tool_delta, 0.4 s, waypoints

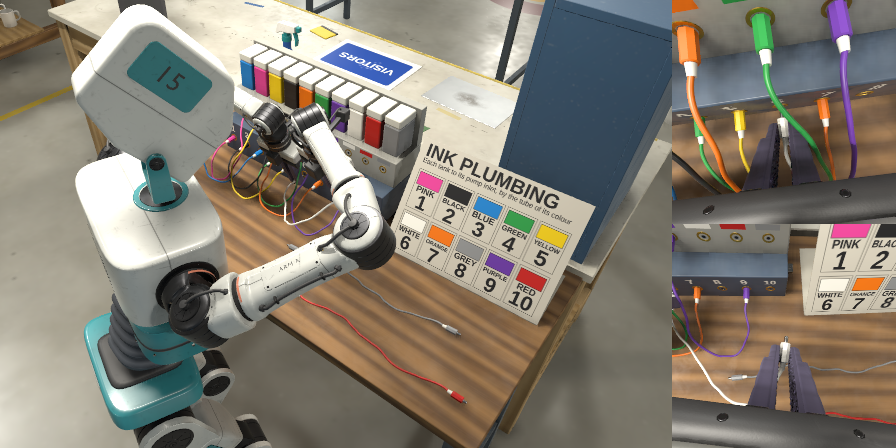R 40 862 1011, 27 93 26, 69 0 -73, 13. L -78 1012 1257, 23 93 29, 79 0 -61, 13. Base. Camera 1071, 2 69 73, 100 -3 0

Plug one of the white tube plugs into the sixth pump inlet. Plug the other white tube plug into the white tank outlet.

R500500500500500500487 L508500501500500500487 B500500500
